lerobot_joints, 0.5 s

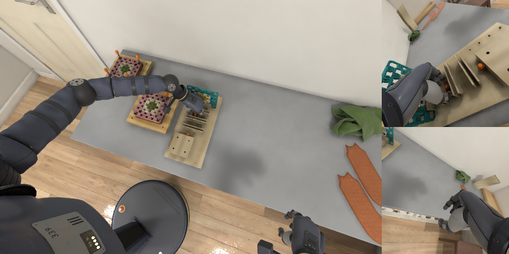R joints 26 89 -32 120 67 -52 32, 470 -386 197, 0 0 -100, 99 12 0, 15, tips 15 26 124, 15 68 126, 6 43 74, -10 40 66, -22 39 59. L joints 64 29 -82 64 97 -46 -44, 622 110 25, 0 0 -100, -40 92 0, 13, tips 15 -27 124, 15 -66 126, 7 -43 74, -10 -40 66, -21 -39 60. Torso joints 709. Base. Camera 368 -139 794, 23 27 -93, 67 -74 -5
{"right_j1.pos": 25.8, "right_j2.pos": 88.9, "right_j3.pos": -32.3, "right_j4.pos": 120.3, "right_j5.pos": 67.2, "right_j6.pos": -51.9, "right_j7.pos": 31.5, "right_grip.pos": 16, "right_thumb_x.pos": 14.5, "right_thumb_y.pos": 25.6, "right_thumb_z.pos": 123.8, "right_index_x.pos": 15.2, "right_index_y.pos": 68.4, "right_index_z.pos": 125.8, "right_middle_x.pos": 6.3, "right_middle_y.pos": 43.1, "right_middle_z.pos": 73.9, "right_ring_x.pos": -9.7, "right_ring_y.pos": 39.9, "right_ring_z.pos": 65.5, "right_little_x.pos": -21.6, "right_little_y.pos": 38.9, "right_little_z.pos": 59.0, "left_j1.pos": 64.1, "left_j2.pos": 29.3, "left_j3.pos": -81.9, "left_j4.pos": 64.0, "left_j5.pos": 97.0, "left_j6.pos": -46.1, "left_j7.pos": -43.7, "left_grip.pos": 13, "left_thumb_x.pos": 15.0, "left_thumb_y.pos": -26.8, "left_thumb_z.pos": 124.4, "left_index_x.pos": 14.9, "left_index_y.pos": -65.5, "left_index_z.pos": 125.9, "left_middle_x.pos": 6.6, "left_middle_y.pos": -43.2, "left_middle_z.pos": 74.1, "left_ring_x.pos": -10.0, "left_ring_y.pos": -40.3, "left_ring_z.pos": 65.8, "left_little_x.pos": -21.4, "left_little_y.pos": -39.3, "left_little_z.pos": 59.8, "t1.pos": 708.9, "forward.pos": 0.0, "left.pos": 0.0, "turn_left.pos": 0.0}

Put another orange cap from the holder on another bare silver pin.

{"right_j1.pos": 25.8, "right_j2.pos": 88.8, "right_j3.pos": -32.3, "right_j4.pos": 120.3, "right_j5.pos": 67.2, "right_j6.pos": -51.9, "right_j7.pos": 31.5, "right_grip.pos": 16, "right_thumb_x.pos": 14.7, "right_thumb_y.pos": 25.8, "right_thumb_z.pos": 123.8, "right_index_x.pos": 15.0, "right_index_y.pos": 68.2, "right_index_z.pos": 125.7, "right_middle_x.pos": 6.3, "right_middle_y.pos": 43.1, "right_middle_z.pos": 73.9, "right_ring_x.pos": -9.7, "right_ring_y.pos": 39.9, "right_ring_z.pos": 65.7, "right_little_x.pos": -21.2, "right_little_y.pos": 39.0, "right_little_z.pos": 58.6, "left_j1.pos": 64.1, "left_j2.pos": 29.3, "left_j3.pos": -81.9, "left_j4.pos": 64.0, "left_j5.pos": 97.0, "left_j6.pos": -46.1, "left_j7.pos": -43.7, "left_grip.pos": 0, "left_thumb_x.pos": 15.1, "left_thumb_y.pos": -34.1, "left_thumb_z.pos": 124.4, "left_index_x.pos": 16.6, "left_index_y.pos": -52.9, "left_index_z.pos": 126.1, "left_middle_x.pos": 6.5, "left_middle_y.pos": -43.0, "left_middle_z.pos": 73.9, "left_ring_x.pos": -10.0, "left_ring_y.pos": -40.3, "left_ring_z.pos": 65.8, "left_little_x.pos": -21.1, "left_little_y.pos": -39.3, "left_little_z.pos": 60.0, "t1.pos": 708.9, "forward.pos": 0.1, "left.pos": 0.1, "turn_left.pos": 0.0}
